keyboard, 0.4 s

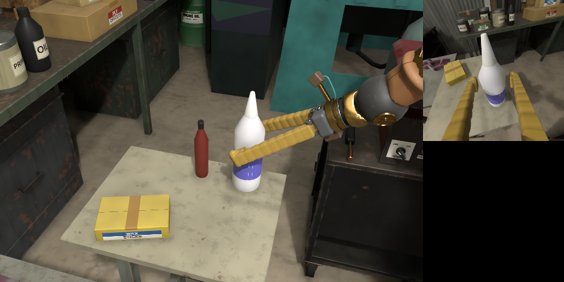R 87 547 733, -75 57 33, 41 0 91, 102. Camera 675, 0 59 81, 100 0 0

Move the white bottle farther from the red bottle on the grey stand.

> d13 r9 s6
